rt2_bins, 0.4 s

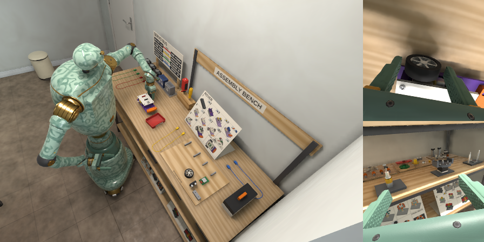R 207 -217 734, 96 26 -7, 27 -94 19, 110. L 321 376 912, 1 0 -100, 71 -71 1, 69. Base. Camera 745 -859 2033, -7 67 -74, 97 20 9

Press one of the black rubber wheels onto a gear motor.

0 128 128 128 128 128 128 0 132 131 154 120 130 81 94 128 128 128
